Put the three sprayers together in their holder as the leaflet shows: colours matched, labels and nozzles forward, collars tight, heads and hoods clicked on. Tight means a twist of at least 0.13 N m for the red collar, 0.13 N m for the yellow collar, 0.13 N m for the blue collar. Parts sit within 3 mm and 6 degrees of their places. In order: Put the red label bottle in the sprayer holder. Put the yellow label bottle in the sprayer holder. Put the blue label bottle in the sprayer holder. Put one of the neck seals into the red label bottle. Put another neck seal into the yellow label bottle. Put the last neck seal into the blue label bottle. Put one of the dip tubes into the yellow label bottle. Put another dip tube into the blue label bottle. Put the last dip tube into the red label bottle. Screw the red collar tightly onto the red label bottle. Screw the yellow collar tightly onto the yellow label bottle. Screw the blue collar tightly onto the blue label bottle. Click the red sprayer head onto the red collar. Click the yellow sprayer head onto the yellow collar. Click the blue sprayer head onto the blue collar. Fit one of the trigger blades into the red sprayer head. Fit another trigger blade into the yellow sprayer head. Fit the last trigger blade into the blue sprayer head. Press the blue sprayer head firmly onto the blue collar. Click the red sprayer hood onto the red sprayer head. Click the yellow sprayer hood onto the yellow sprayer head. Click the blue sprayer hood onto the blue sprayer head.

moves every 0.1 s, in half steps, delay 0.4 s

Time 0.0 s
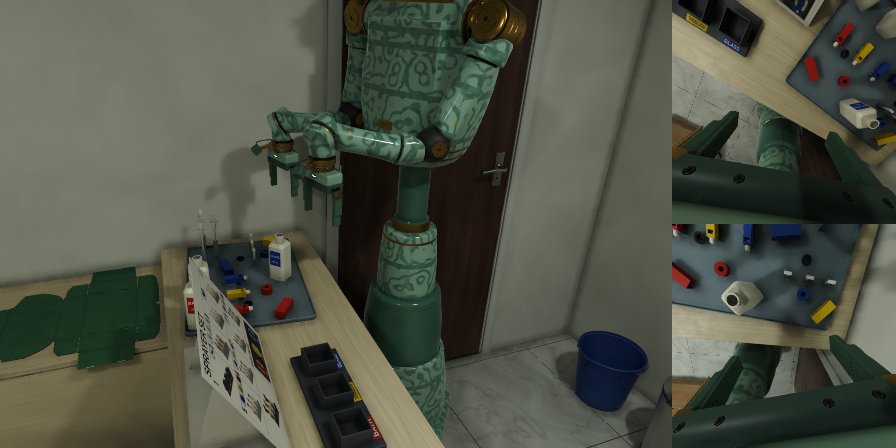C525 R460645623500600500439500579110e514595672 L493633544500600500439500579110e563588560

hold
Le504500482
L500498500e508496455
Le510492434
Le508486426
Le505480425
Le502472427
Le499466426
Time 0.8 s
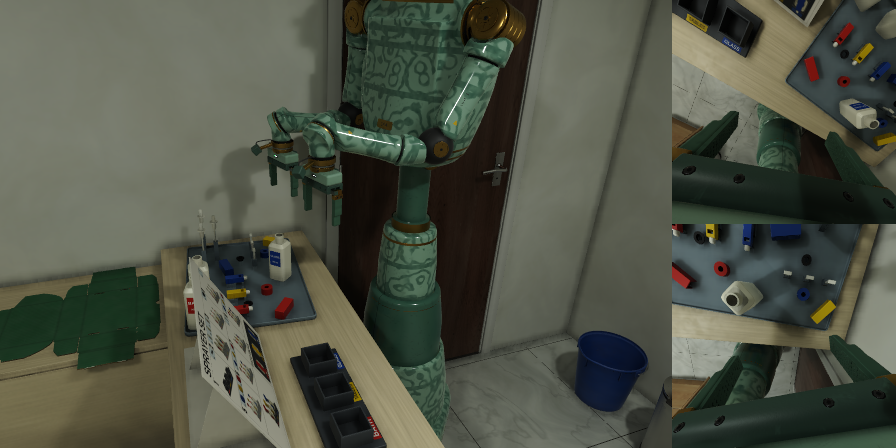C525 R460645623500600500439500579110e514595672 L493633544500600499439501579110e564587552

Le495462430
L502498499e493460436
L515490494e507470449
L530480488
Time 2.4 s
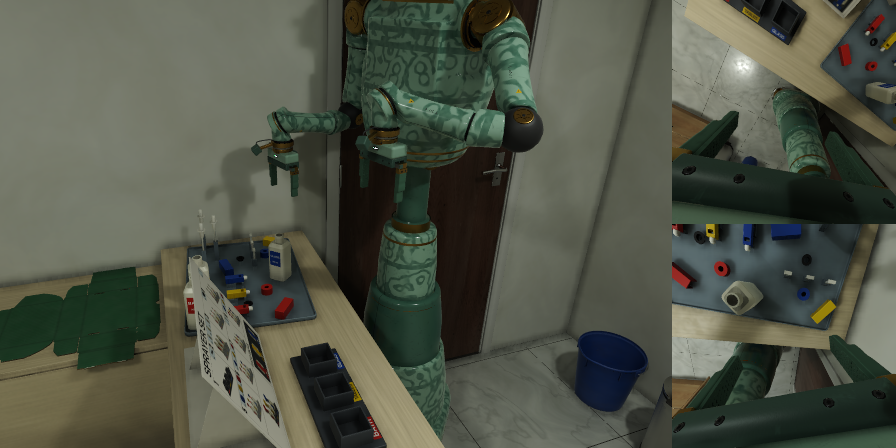C525 R460645623500600500439500579110e514595672 L533608529499600500439500579110e601560503

L543474486
L525484491
L513492495
hold
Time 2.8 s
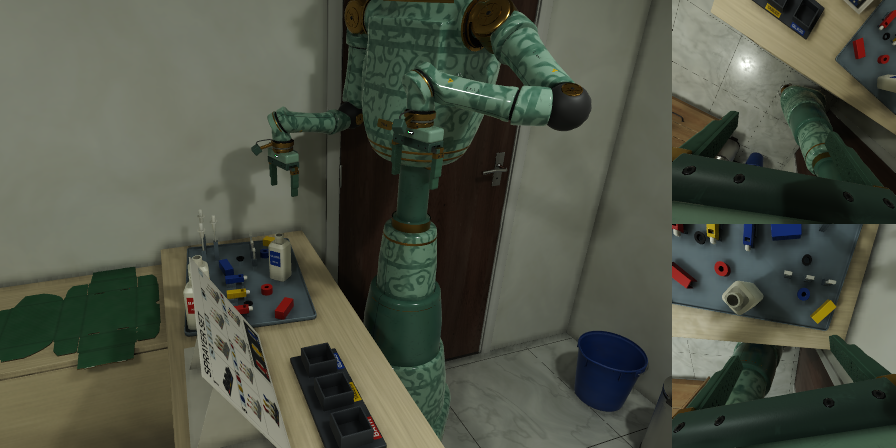C525 R461645623500600500439500579110e514595672 L550598523500600500439500579110e618548499

hold
hold
B500501501
B501506503
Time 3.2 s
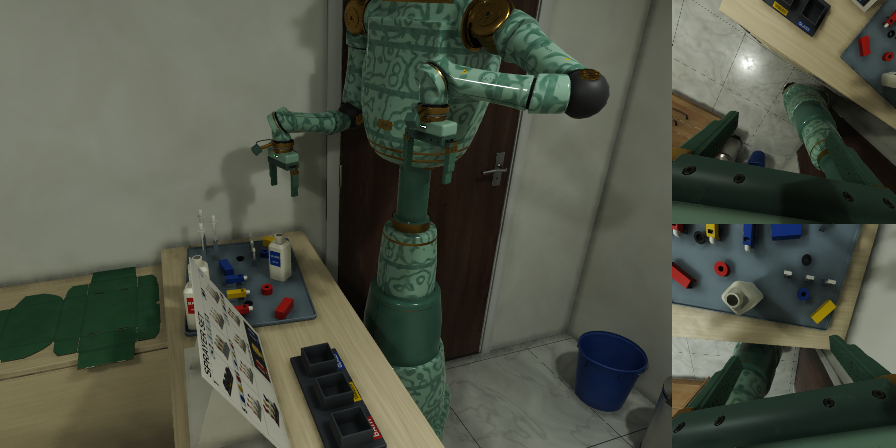C525 R460645623500600500439500579110e514595672 L553596522500600500439500579110e622544499

B503513506
B505521510
B506528514
B507534517
B508540520
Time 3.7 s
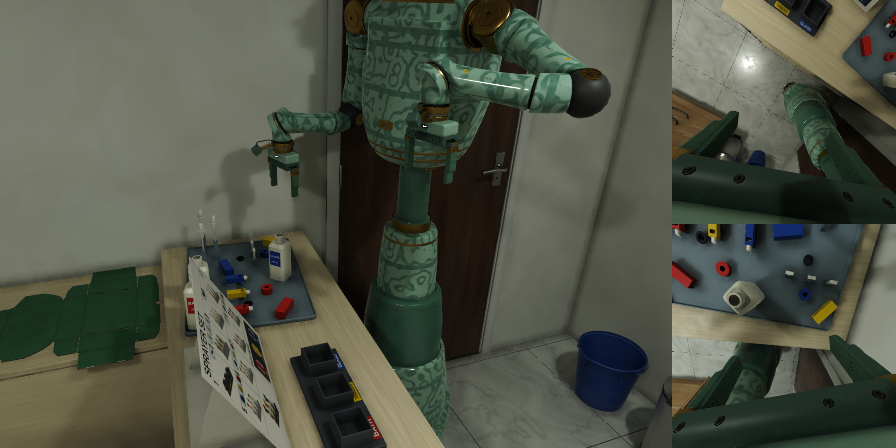C525 R461645621500600500438500578110e515595669 L555595520500600500438501579110e624544497

B509545523
B510549525
B511553527
B511554527
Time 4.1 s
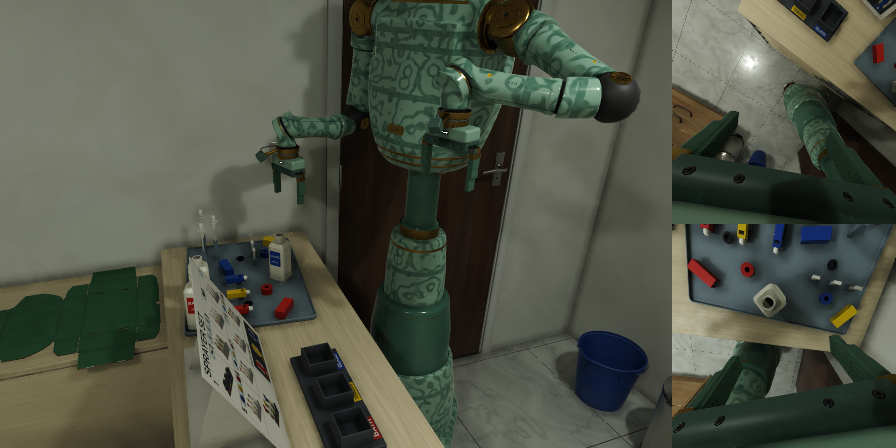C525 R468645602500600500434500575110e519595654 L566596507500600500434500575110e636544487

B511555527
B511555527
B511554527
B510552526
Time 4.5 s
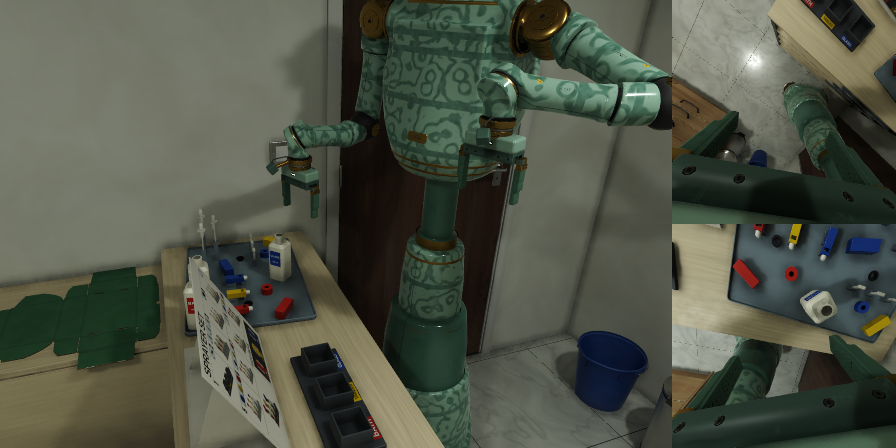C525 R480645575500600500429500570110e526595630 L585596487500600500429500570110e656544474

B509549525
B509543522
B508539520
B507532516
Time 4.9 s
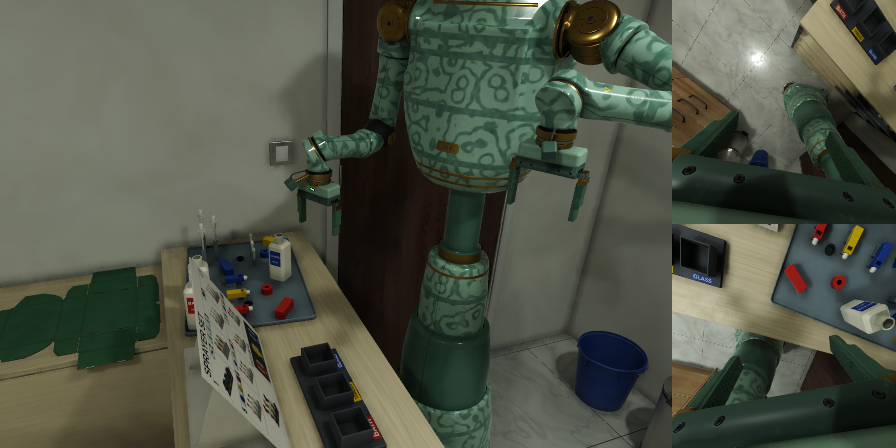C525 R494645548500600500423500564110e536595607 L606596469500600500424500564110e678544461

B506526513
B504519509
B502511505
hold
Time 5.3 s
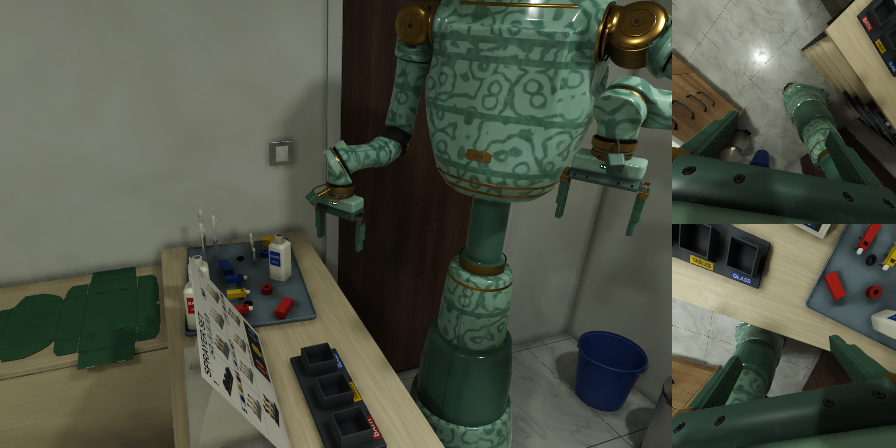C525 R506645529500600500420500560110e545595590 L623596456500600500420500560110e695544453

hold
hold
hold
hold
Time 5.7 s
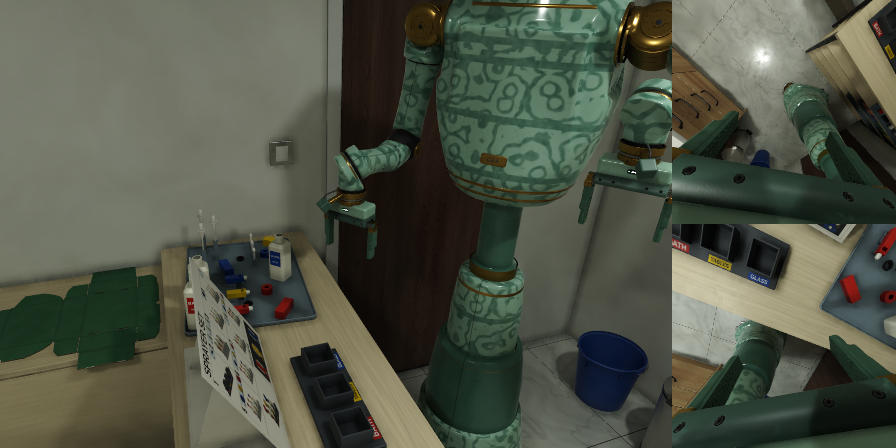C525 R511645523500600500419500558110e548595585 L629596452500600500419500558110e701544450

hold
hold
hold
R490486507
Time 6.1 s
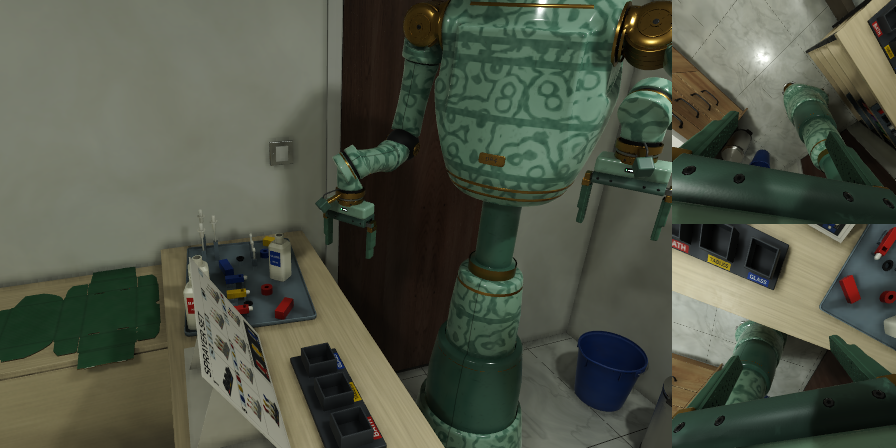C525 R510645523500600500419500558110e548595585 L628596453500600500419500558110e700544450

R482468512
R471444518500502500500
R463426524
R455416531500502500500
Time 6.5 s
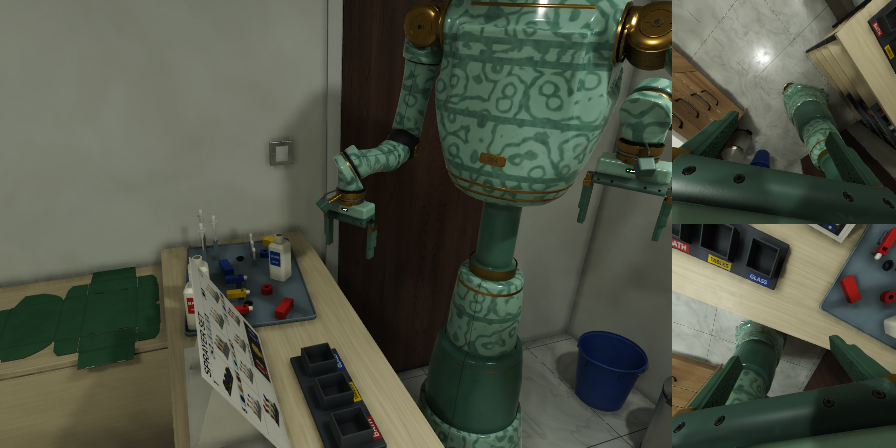C525 R509644524500600500419500558110e548595585 L628596453500600500419500558110e700544450

R453414532e483498468
R457426525500502500500e418482530
R464440522e377464575
R471450522e377450579
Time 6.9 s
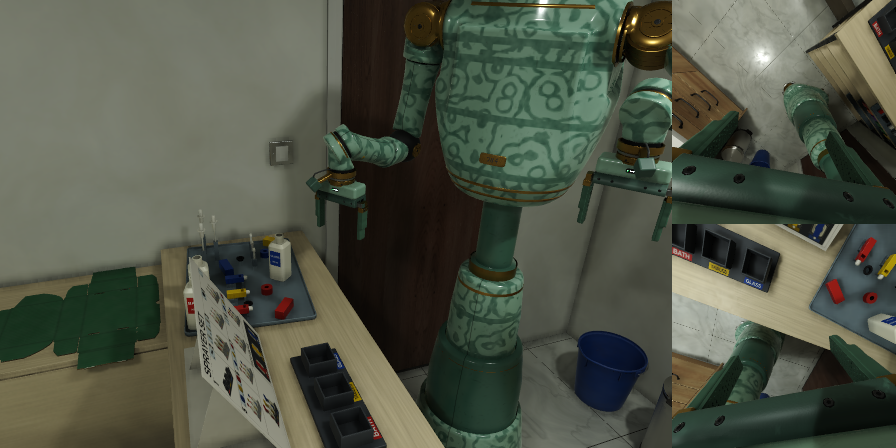C525 R502630528500600499419501559110e548595581 L628596453500600500419500558110e700544450

R473448521e388440567
R462432527502502499500e380416569
R453418534e378394569
R449410536501502497500e390378566
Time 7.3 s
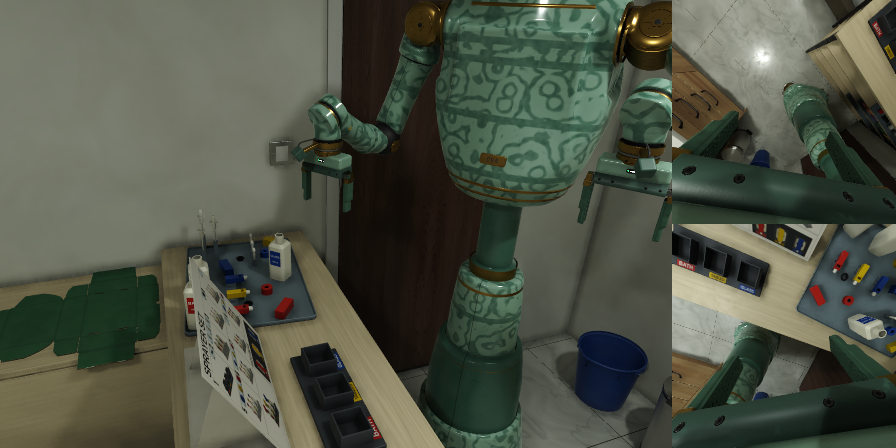C525 R494616533499600499420500560110e528589591 L628596453500600500419500558110e700544450

R449406536e407370559
R448406534499504498500e427368550
R449408532e450388538
R445410534499504498500e468406529
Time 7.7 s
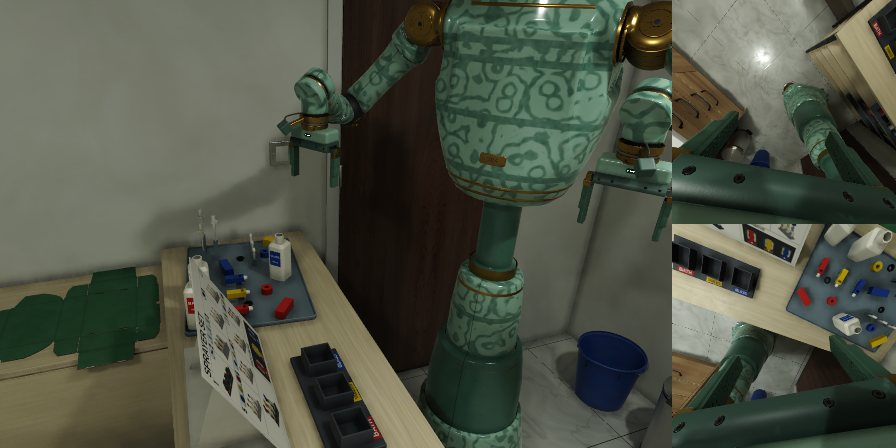C525 R485600539499600500420499560110e504569605 L628596453500600500419500558110e700544450

R443414537500506500500e479418525
R437420543500512500500e487428523
R430424547500516500500e491438516
R424432552500520500500e493442513
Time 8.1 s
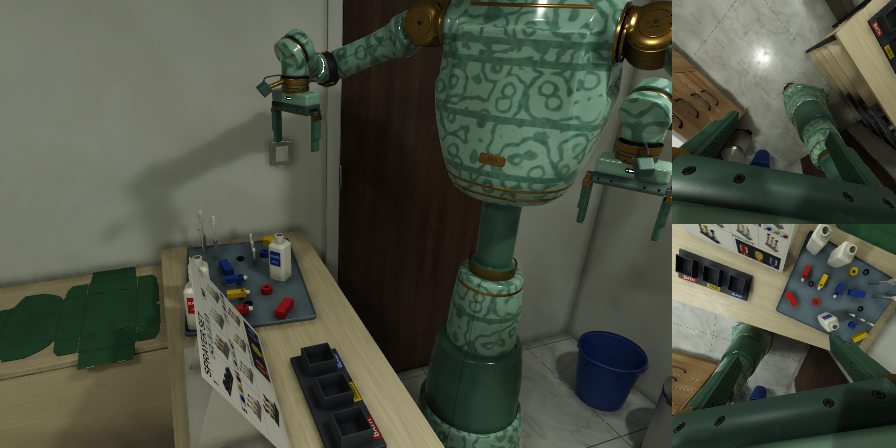C525 R474581546500600500422500562110e493545614 L628596453500600500419500558110e700544450

R422440553500522500500e496436514
R417448558501528502500e495442507
R416456559501532502500
R415466561501534502500
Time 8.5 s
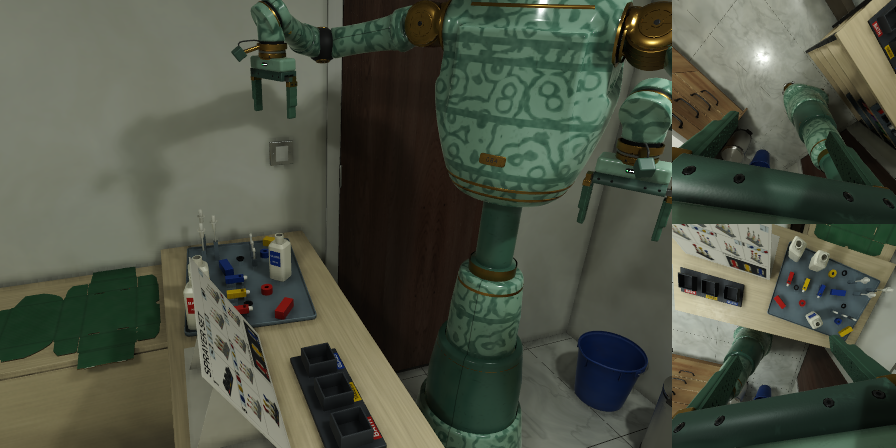C525 R460565556500600499429501570110e491532618 L628596453500600500419500558110e700544450

R409468562501536502500e500392496
R412472561502536504500
R417474553502532504500
R430480544499528503500
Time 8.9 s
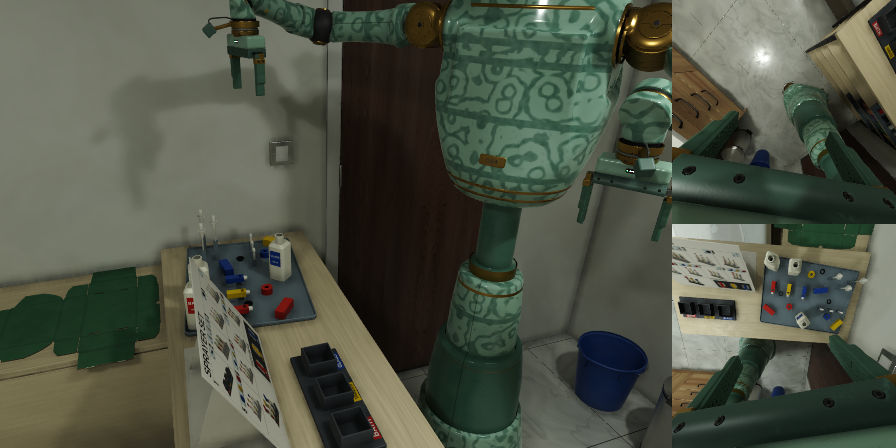C525 R442556568501600499446501584110e490518619 L628596453500600500419500558110e700544450

R444484535500524504500
R461490525502516504500
R475494518501510502500
R490498510
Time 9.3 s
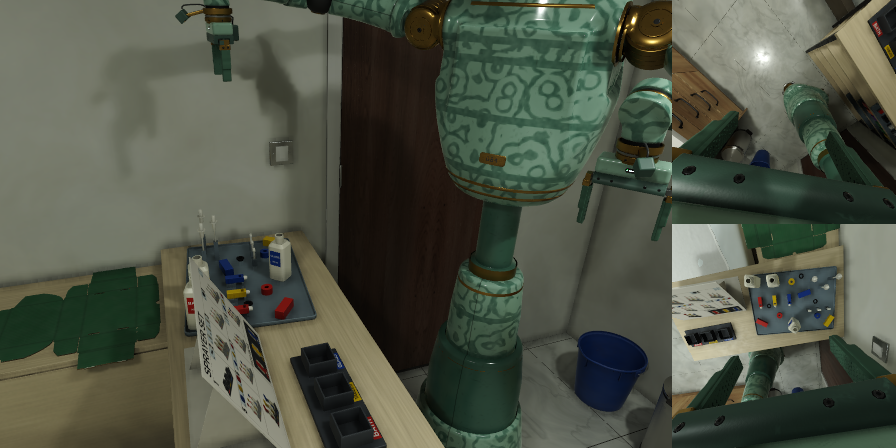C525 R425550579500600499467501594110e489500613 L628596453500600500419500558110e700544451

hold
R501500502
hold
hold
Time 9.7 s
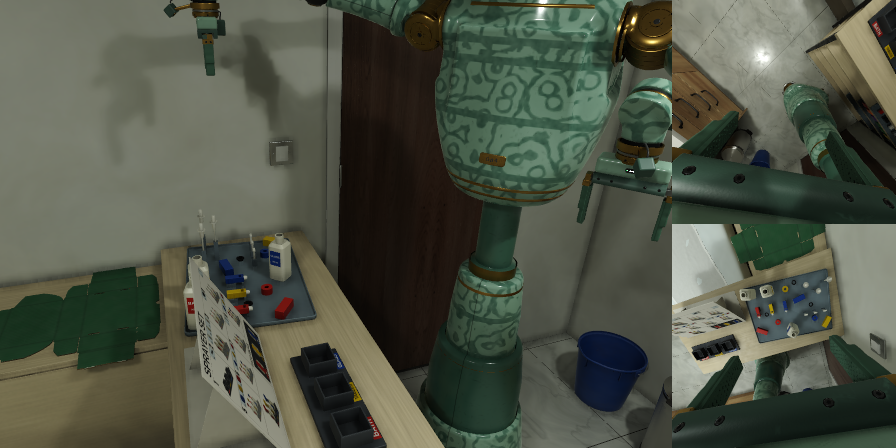C525 R419548583499600499475501597110e488497609 L628596453500600500419500558110e700544450

R498502501 L500504500
R498508501e500508496 L500510500e500504496
R498518501e500516496 L500518500e499508494
R501526502e501524497 L501526502e502516495
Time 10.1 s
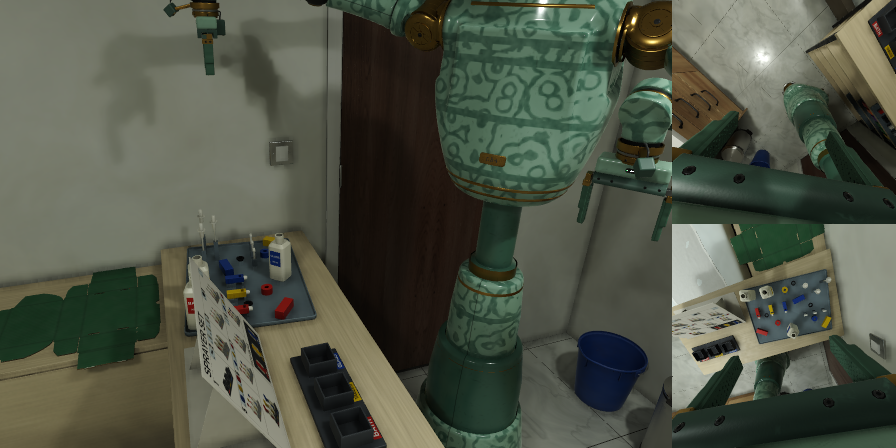C525 R419548583499600499475500597110e488497609 L628596453500600500419500558110e700544450

R501532502e502528499 L501532502e501526497
R501540502e502536499 L502540499e501534497
R500546500e499542498 L502548499e501538497
R502552499e500546500 L500554500e499542498
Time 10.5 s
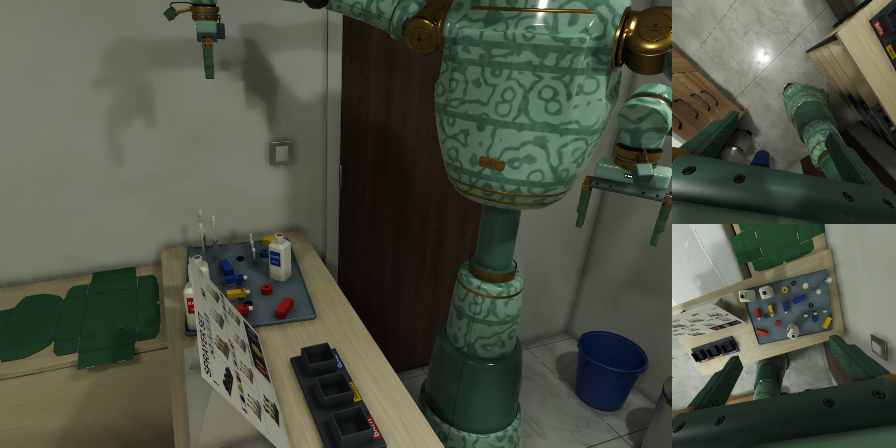C525 R419552583499600499475500597110e488500608 L628599453500600500419500558110e700546450

R502556499e499548503 L500556500e500544500
R500546500e500542500 L500544500e500540500
R500538500e499538498 L501538502e501536497
R501542502e500542500 L501544502e499540498
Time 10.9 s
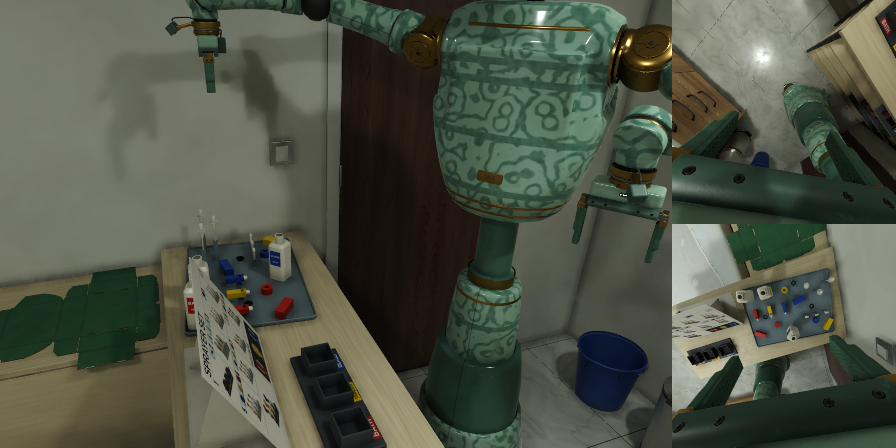C525 R419562583499600499475500597110e488509608 L628610453500600500419500558110e700554449

R500542500e500542500 L500542500e499540498
R500540500e499540498 L500538500e499538498
R500540500e499540498 L500540500e501538497
R500544500e500544500 L502546499e502542499
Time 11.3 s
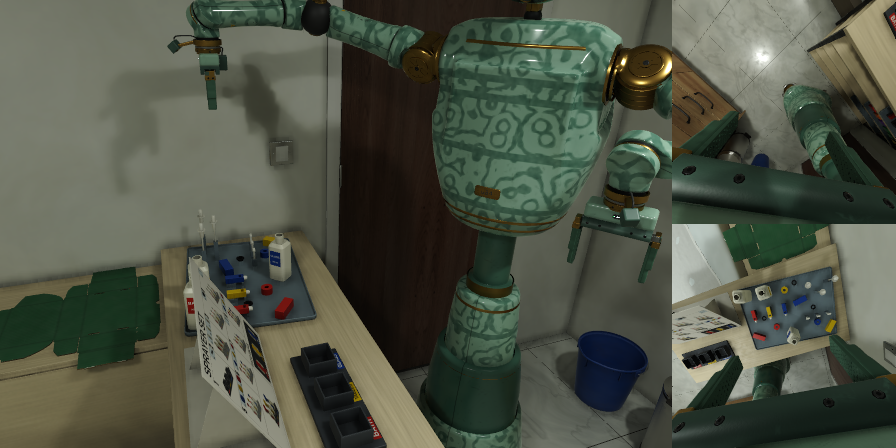C525 R419572583499600499475500597110e488518608 L628619453500600500419500558110e700563449

R502542499e500542500 L502542499e500540500
R503540501e500542500 L501540502e499540498
R501542502e500544500 L501542502e499540498
R500546500e500544500 L500546500e499542498
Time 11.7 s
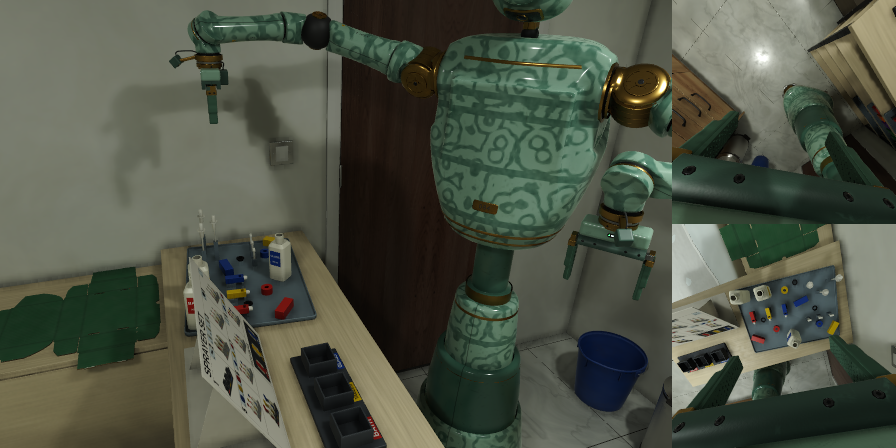C525 R419581583499600499475500597110e488527608 L628628453500600500419500558110e700571449

R500546500e499544498 L500544500e499542498
R500542500e500544500 L500544500e499542498
R500540500e500544500 L500542500e499542498
R500542500e498544501 L501542502e499542498
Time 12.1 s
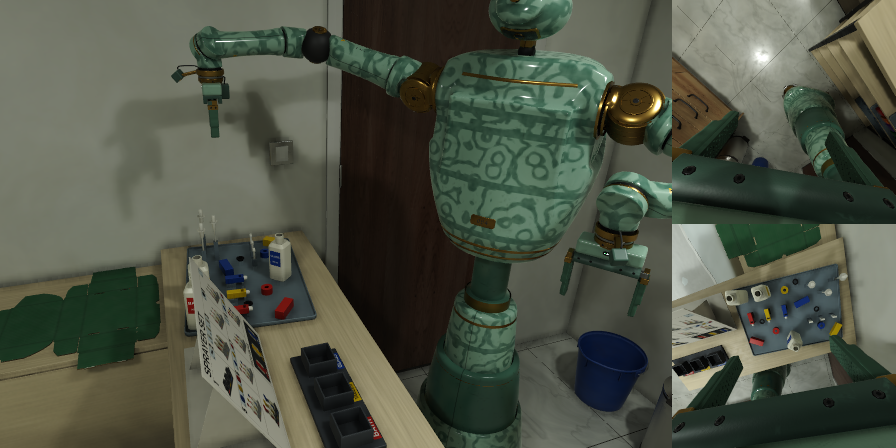C525 R419590583499600499475500597110e488536608 L628638453500600500419500558110e700580448

R501542502e500542500 L501540502e499538498
R501542502e500542500 L500542500e501538497
R502542499e498544501 L502544499e501542497
R502546499e498548501 L502546499e499544498
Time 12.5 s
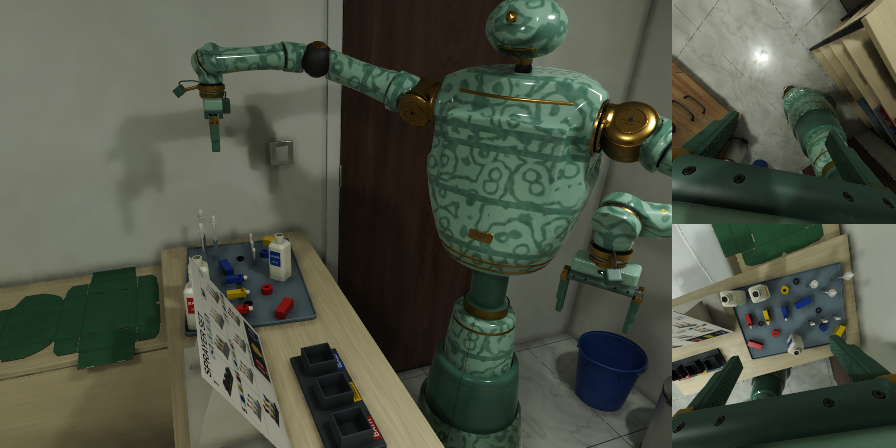C525 R419599583499600499475500597110e488545608 L628647453500600500419500558110e700589448

R500544500e498546501 L500544500e498542496
R500544500e498546501 L500544500e498542496
R500544500e498544501 L500542500e498540496
R501544502e498546501 L500542500e498542496
